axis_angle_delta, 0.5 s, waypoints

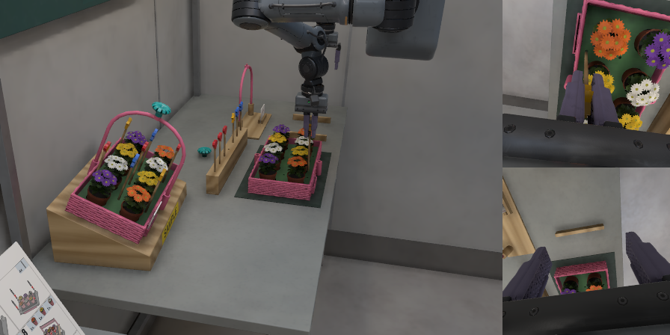R 240 -460 281, 0 0 -100, -100 -1 0, 93. L 226 16 191, -3 3 -100, 100 0 -3, 11. Base. Camera 92 1612 834, 18 -88 -43, -98 -21 3

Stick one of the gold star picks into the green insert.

right position: 0.0 0.0 0.0
left position: 0.1 -0.2 -0.9; rotation: -0.59 -0.62 0.52 0.1; gripper: 0.0
base: 0.0 0.0 0.0
